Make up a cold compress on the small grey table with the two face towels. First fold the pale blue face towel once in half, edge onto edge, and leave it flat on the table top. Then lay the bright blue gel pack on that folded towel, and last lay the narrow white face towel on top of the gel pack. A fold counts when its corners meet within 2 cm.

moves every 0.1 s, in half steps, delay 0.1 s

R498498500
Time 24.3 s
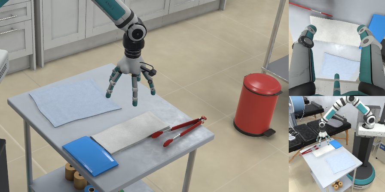C533 R509742630500600500400500506158t500410647i585472647m553573647r447573647l415472647e434613610

Ri502499499l498499499
Ri510497495l490497495
Ri519494489l481494489
Ri518494489l482494489
Ri516495489l484495489
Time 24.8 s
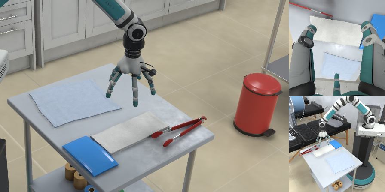C533 R509742630500600500400500506158t500410647i600467639m553573647r447573647l400467639e434613610

Ri513496490l487496490
hold
hold
R496498500
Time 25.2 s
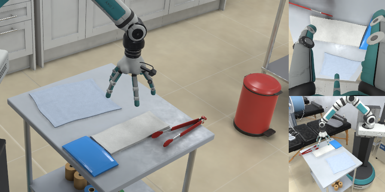C533 R509742630500600500400500506158t500410647i613463629m553573647r447573647l387463629e434613610

R484502498500504500500t500504500m498497500r502497500
R470508499500508500500t500507500m496494500r504494500
R452514499500512498500t500510500m494492500r506492500
R440518498500518498500t500511500m494491500r506491500
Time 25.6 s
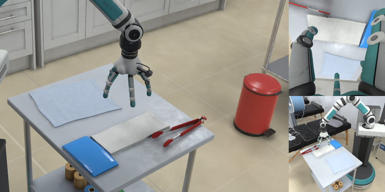C533 R503744630500600500401500512150t500417647i613463629m549567647r451567647l387463629e431611610

R434518498500522500500t500509500m494491500r506491500
R434520498500522502500t500507500m494491500r506491500
R434520500500522500500t500505500m493491500r507491500
R436520500500524500500t500505500m493491500r507491500
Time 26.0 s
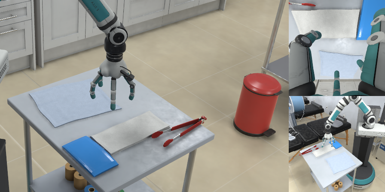C533 R489748630500600500404500528126t500427647i613463629m541556647r459556647l387463629e427608610

R438518500500524500500t500506500m493491500r507491500
R438518498500522500500t500507500m493491500r507491500
R438518498500522500500t500508500m493491500r507491500
R440518498500524500500t500508500m493491500r507491500
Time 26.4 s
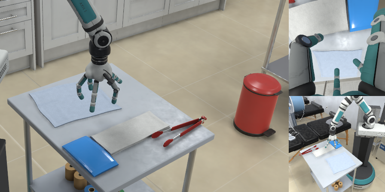C533 R476753630501600500410501544103t500435647i613463629m533546647r467546647l387463629e423605611

R440518498500524500500t500509500m493490500r507490500
R440518498500524500500t500509500m493490500r507490500
R438520498502524502500t500508500m493490500r507490500
R436522498502522502500t500509500m493490500r507490500
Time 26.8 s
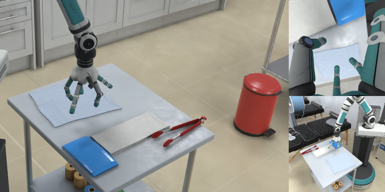C533 R463757631500600500420500560078t500446647i613463629m525535647r475535647l387463629e420604613

R436524498500522500500t500510500m493490500r507490500
R436526500500522500500t500511500m496495500r504495500
R438532500500520500500t500512499m496495499r504495499
R442536498500518500500t500512499m497496499r503496499
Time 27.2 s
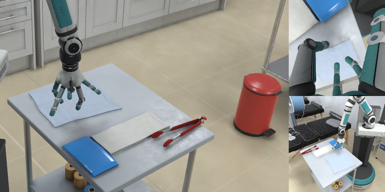C533 R450763631501600500431500572056t500458647i613463629m519527647r481527647l387463629e420604616

R446540497500512500500t500512500
R452542497t500502499i499500501m498497499r502497499l501500501
R462538498t500510496i496501503m493491496r507491496l504501503
R470532499t500501500i499500500m500500501r500500501l501500500
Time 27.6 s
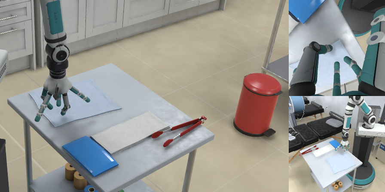C533 R440772631501600500435500576042t500467645i612463630m516522646r484522646l388463630e424609622

R480522500t500502500m500499500r500499500
R486514499t500507498i498501502m497495498r503495498l502501502
R492506499t500500501i502500499m502503501r498503501l498500499
Rt500501500i501500500m499500500r501500500l499500500
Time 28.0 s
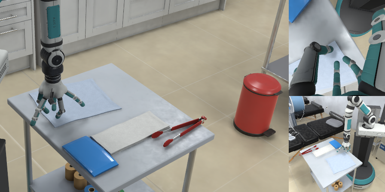C533 R437776631500600500435500576032t500474644i611464631m514518644r486518644l389464631e426612624

Rt500496502i502499498m504505502r496505502l498499498
hold
Rt500499501
hold
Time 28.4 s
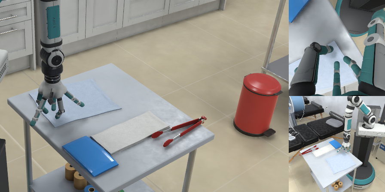C533 R437776631500600500434500576041t500470646i610464632m517523646r483523646l390464632e426612624

R500502500
R498506500i502499498l498499498
R498510502
R498510502
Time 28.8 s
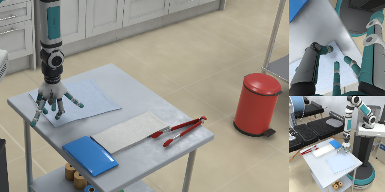C533 R437777631500600500434500576042t500470646i609464633m517523646r483523646l391464633e427613625

R500510502500498500500i504499496l496499496
R500510502
R498510502500498500500
R498510502
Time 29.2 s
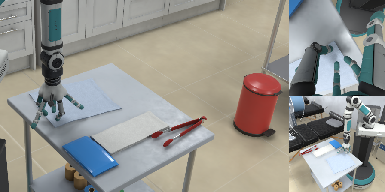C533 R437779632500600500434500575042t500470646i610464632m517523646r483523646l391464632e428615627

R498510502
R498510500500498500500
R498510500
R498510500
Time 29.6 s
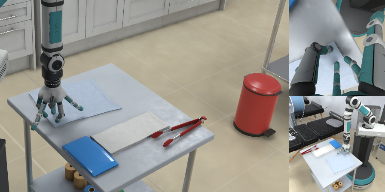C533 R436782632500600500433500574042t500470646i610464632m517523646r483523646l391464632e430618628

R500510500
R500510500
R498512500
R498510500
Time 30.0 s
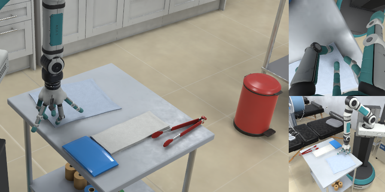C533 R436784632500600500433500574042t500470646i610464632m517523646r483523646l391464632e432620629

R500510500
R498510498
R500498500
R498498500
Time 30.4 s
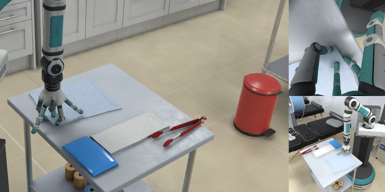C533 R437785632500600500433500574042t500471646i610464632m517523646r483523646l391464632e432621630

Rr500501501
hold
Rt500500501
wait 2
Rt500503500m498498500r502497500
R498504500t500506500m497497500r503496500
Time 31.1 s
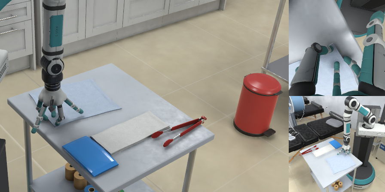C533 R436785632500600500433500574042t500471647i610464632m517523646r483523647l391464632e432621630

R498504504
Rt500505500m497496500r503496500
R498504504t500505500m497496500r503497500
R496502504t500505500r503497500
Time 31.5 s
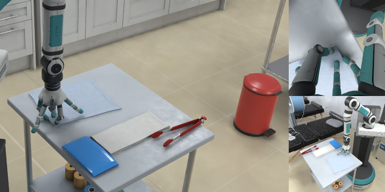C533 R436785633500600500433500574030t500478646i610464632m514520646r486519646l391464632e432621630

R495502506t500504500m497496500r503497500
R498504504t500504500m497496500r503497500
R498504504t500504501m497496500r502497501
R498502504t500503501m497496500r502497501
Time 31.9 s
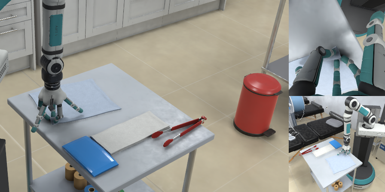C533 R436785634500600500433500574019t500484646i610464632m511516647r489515646l391464632e431621631

R498502504t500504501m497496500r502497501
R498504504t500504500m497495499r503497500
R498504504t500505500m496495499r503497500
R498504504t500505500m496495499r503497500
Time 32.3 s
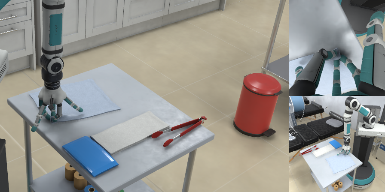C533 R436785635500600500433500574010t500490646i610464632m509511647r491511646l391464632e431621632

R497504506t500501500r503497500
R497504506t500499500m495495499r504496500
R498504504m494494499r501500499
Rm493494501
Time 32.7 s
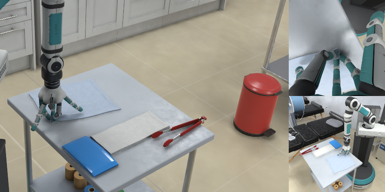C533 R435785636500600500433500574007t500489648i610464632m509509648r492508647l391464632e430621633

Rt500508496i503499497m492493497r505496497l497499497
Rt500519489i501500500m488488488r512487491l499500500
Rt500528480i497501502m484481479r516480484l502501502
Rt500530477i495502505m482479477r517479481l505502504
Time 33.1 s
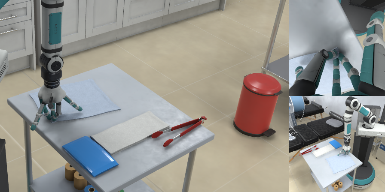C533 R435785636500600500433500574004t500489647i610464632m507506649r493507646l390464632e430621633

Rt500529478i494502505m482479479r517479482l506502505
R500492500t500528479i494502505l506502505
R504476502i494502504l506502505
R511460507500502500500i494502504l505502504
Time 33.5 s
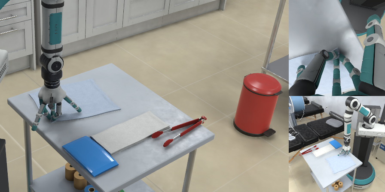C533 R435784637500600500433500574003t500491647i603466638m507507648r494507646l396466637e429619632

R521446512500508500500i495502503l503501502
R534440519500518500500i494502504
R550440527500530500500i494502503
R561448532500534500500
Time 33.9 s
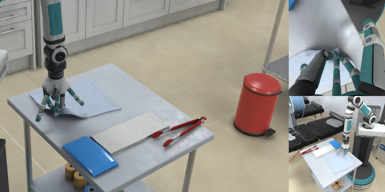C533 R441773640500600500440500580003t500491647i596469642m507507648r494507646l402468641e422610626

R565462536500536500500
R563474536500536500500i496501502
R563482536500536500500
R565490536500538500500
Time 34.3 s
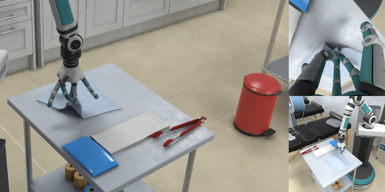C533 R455765647500600500464500593003t500491647i592470644m508506648r495507646l403469642e422609625

R565500536500538500500
R563508536500536500500
R563516536500536498500
R563528536500536498500
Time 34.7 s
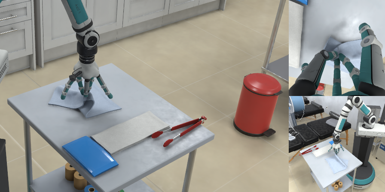C533 R469766655499600500491500600003t500491647i589471645m508506648r496508646l403469642e428616628

R559542534502536498500
R551550529502532498500
R536554520500526500500
R521548512500518500500
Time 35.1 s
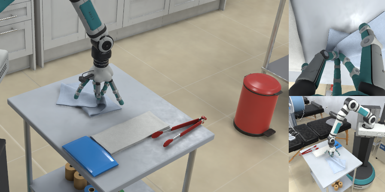C533 R482775662500600500516500599003t500491647i589471645m509505648r497508646l403469642e436628633

R510538505
R502524502
R498510500
hold
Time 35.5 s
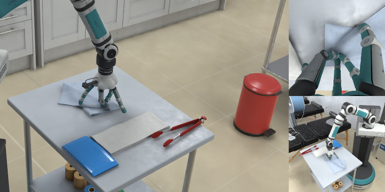C533 R484783663500600500522500598003t500491646i589471645m509505648r497508646l403469642e439634635

R498500498
hold
Rt500524482i502500499m483483482r511482485l496499497
Rt500507492i511497494m492497492r501495494l492497494
Rt500487499i517495489m505514500r490510500l487495489
Rt500481500i515495490m508519500r486515501l488496490
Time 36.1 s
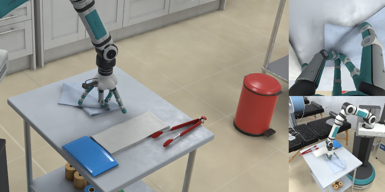C533 R484783663500600500522500598006t500489644i597469641m510508646r496509644l400467640e439634635

Rt500478502i512496491m509519500r485517502l490497492
Rt500482502i509497493m509516500r487515502l494498495
Rt500488501i507498494m507511499r490511501
Rt500493501m505508500r493508501l496499497
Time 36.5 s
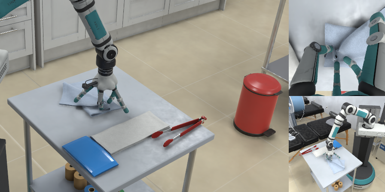C533 R484783663500600500522500598050t500466646i610464631m518526645r480526646l392465634e439634635

Rt500505499i501499499m499498500r502497499l495499496
Rt500518494i496501503m491487496r511486495l498500498
Rt500528487i494501505m486479491r517478489l503501502
Rt500526486i494502505m486479489r516479488l507502505
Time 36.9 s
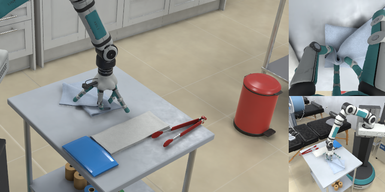C533 R484783663500600500521500598027t500480641i609465632m513519642r486518643l392465634e439634635

R500490500t500514493i494502505m492488493r509488493l506502505
R506476503t500500502i494502505m497497500r503498500l504501503
R510460505t500494506i494502504m499502503r500503504
R509446507t500492506i494502504m500503504r499504504l501500501
